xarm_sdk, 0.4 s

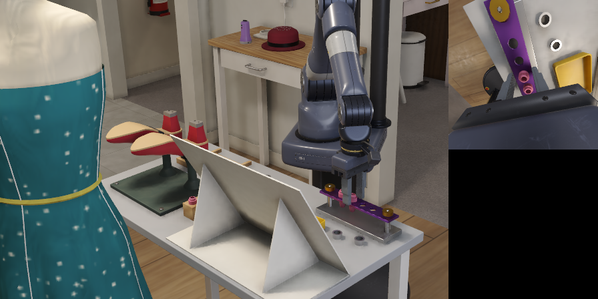R 515 193 870, 0 0 -100, 86 -50 0, 38. Camera 2017 480 1663, -85 -35 -40, -36 93 -6
arm.set_servo_cartesian([515.0, 193.2, 870.0, 179.9, 0.0, 59.8])
arm.set_gripper_position(292)

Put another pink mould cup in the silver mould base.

arm.set_servo_cartesian([517.8, 171.0, 902.4, 180.0, 0.1, 67.9])
